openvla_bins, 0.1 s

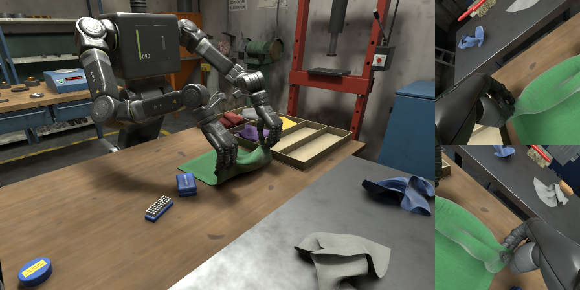R 22 56 792, -2 85 52, 76 35 -55, 3, tips 17 41 122, 21 59 126, 4 60 126, -13 53 122, -28 54 109. L 169 -4 918, -10 89 44, -66 -39 64, 0, tips 17 -43 122, 23 -58 126, 4 -57 125, -13 -52 122, -28 -54 109. Base. Camera 1272, -2 -91 -42

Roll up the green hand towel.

124 119 128 125 130 126 0 128 128 128 128 128 128 128 128 128 128 128 128 128 128 128 125 121 129 124 129 125 0 128 128 128 128 128 128 128 128 128 128 128 128 128 128 128 128 128 128
